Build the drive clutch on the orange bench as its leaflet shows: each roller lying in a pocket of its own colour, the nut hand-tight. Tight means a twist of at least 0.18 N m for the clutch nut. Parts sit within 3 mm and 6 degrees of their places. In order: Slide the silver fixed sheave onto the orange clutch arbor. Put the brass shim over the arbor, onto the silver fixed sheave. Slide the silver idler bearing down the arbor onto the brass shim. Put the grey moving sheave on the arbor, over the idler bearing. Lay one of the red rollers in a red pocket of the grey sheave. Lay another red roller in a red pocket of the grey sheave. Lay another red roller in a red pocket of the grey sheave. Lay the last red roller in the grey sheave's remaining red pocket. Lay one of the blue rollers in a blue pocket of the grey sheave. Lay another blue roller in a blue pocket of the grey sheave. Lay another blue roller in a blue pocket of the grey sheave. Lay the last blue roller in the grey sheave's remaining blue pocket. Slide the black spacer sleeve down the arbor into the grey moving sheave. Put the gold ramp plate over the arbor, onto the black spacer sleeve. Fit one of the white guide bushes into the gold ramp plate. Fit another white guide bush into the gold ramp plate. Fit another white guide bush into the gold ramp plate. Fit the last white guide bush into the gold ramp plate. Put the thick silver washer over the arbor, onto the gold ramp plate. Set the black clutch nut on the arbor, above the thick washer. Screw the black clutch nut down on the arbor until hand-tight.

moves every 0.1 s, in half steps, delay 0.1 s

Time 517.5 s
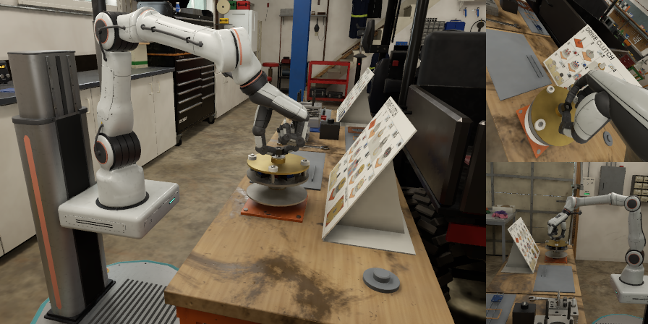C519 R521570466499600500594501535007t523546654i527586656m509563599r486559588l469558579e410497512

Rt501496499i499504499
Rt500495500i501504500
Rt496497500i505502500
Rt490501500i511499500
Rt485505500i514495500
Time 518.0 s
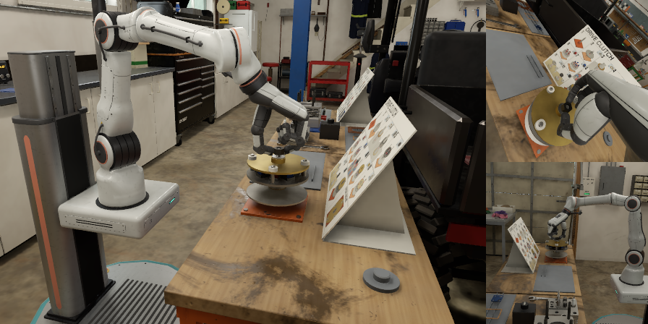C519 R520570467499600500594501535014t523541654i529590656m509563599r486559588l469558579e410497513

Rt486507500i511494500
Rt494507500i505494500
Rt501507499i499493498
Rt505508499i495492498
Rt506505499
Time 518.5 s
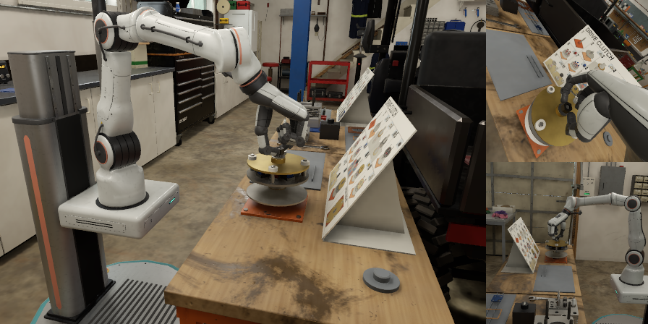C519 R521570467499600500594501535000t509551654i541582656m509563599r486559588l469558579e410497513

hold
Rt506502499i495495498
Rt507502498i494496497
Rt508502498i493496497
R497500499t509502498i493496497
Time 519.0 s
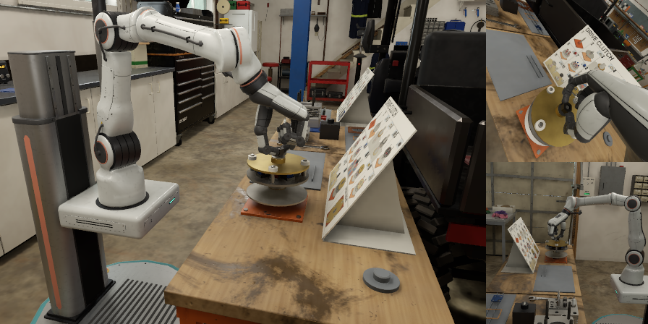C519 R521570467499600500594501535003t514549654i536584657m509563599r486559588l469558579e410497513

Rt509503498i493496497
Rt509504498i494495497
Rt507505498i495495497
Rt504499500i497500499
Rt502497499i499502499
